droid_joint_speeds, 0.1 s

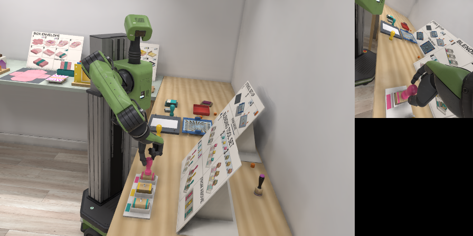R joints -40 133 71 74 69, 492 -401 99, 0 0 -100, 15 99 0, 18, tips 11 23 124, 21 70 125, 7 43 72, -10 41 64. Torso joints 515. Base. Camera 1076 -1162 675, -49 78 -39, 82 56 10

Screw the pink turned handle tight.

[0.00, 0.00, 0.00, 0.00, 0.00, 0.93, -0.016, 0.021, 0.000, 0.005, -0.023, 0.001, 0.000, 0.000, 0.000, 0.000, 0.000, 0.000, 0.000, 0.000, 0.000, 0.00]
